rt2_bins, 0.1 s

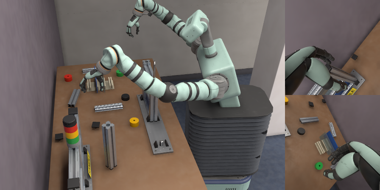R 545 -255 313, -17 -15 -97, 86 46 -22, 22, tips 10 22 104, 18 57 105, 3 56 105. L 717 367 335, 2 0 -100, -100 -2 -2, 60, tips 12 -3 104, 18 -76 105, 3 -76 106. Base. Camera 498 1546 1142, 0 -81 -58, -100 0 0

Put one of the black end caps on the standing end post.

0 128 128 128 128 128 128 187 128 128 128 128 128 128 128 128 128 128 128 128 128 128 128 63 128 128 128 128 128 128 128 128 128 134 149 118
